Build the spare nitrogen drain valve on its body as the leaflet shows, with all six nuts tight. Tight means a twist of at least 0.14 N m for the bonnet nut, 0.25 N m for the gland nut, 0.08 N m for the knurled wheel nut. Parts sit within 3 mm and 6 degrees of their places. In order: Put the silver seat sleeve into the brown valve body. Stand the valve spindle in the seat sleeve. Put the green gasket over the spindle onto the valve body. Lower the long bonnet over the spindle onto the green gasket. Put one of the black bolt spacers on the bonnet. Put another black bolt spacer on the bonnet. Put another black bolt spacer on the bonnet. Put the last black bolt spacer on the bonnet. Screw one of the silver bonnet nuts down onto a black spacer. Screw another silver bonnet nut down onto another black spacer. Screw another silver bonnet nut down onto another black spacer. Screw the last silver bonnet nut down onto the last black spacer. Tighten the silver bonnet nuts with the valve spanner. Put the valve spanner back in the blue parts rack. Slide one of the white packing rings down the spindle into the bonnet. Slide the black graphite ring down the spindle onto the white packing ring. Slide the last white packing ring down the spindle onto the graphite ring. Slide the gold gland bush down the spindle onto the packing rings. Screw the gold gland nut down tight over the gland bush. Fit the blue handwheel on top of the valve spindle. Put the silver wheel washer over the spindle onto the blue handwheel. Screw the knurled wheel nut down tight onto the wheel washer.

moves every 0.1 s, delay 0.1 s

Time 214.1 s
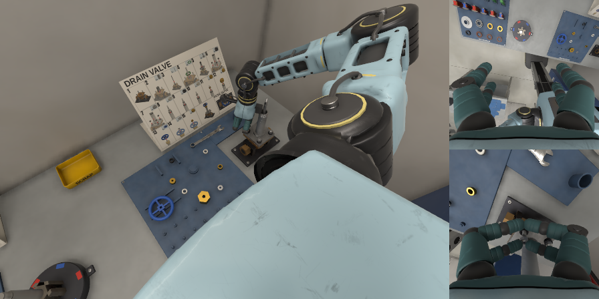C558 R518652373499600499534501594000t519493608i519507608m481509608r481490609e571552341 L397520239500600500561500579100t519558631i519442631m481442631r481558631e417498173 E448558

R501507499
hold
hold
hold
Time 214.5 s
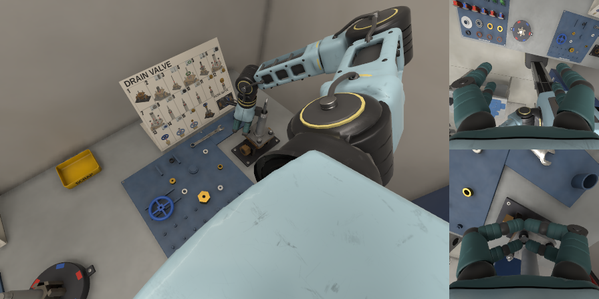C558 R518655373499600499534501594000t519493608i519507608m481509608r481490609e570553341 L397520239500600500561500579100t519558631i519442631m481442631r481558631e417498173 E448558

hold
hold
R499499498
hold
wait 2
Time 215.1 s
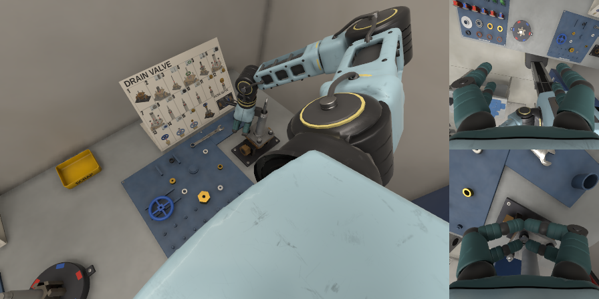C558 R518655373499600499534501594000t519493608i519507608m481510608r481490609e570553341 L397520239500600500561500579100t519558631i519442631m481442631r481558631e417498172 E448558

R500497499t500499500r500501499
R499496499500500499500t500496500i500503500m500502500r500498499
R496498500499500496500t500492501i500507501m500505501r500495501
R493503500499500492500t500492501i500508501m500506501r500495501
R492508497498500490500
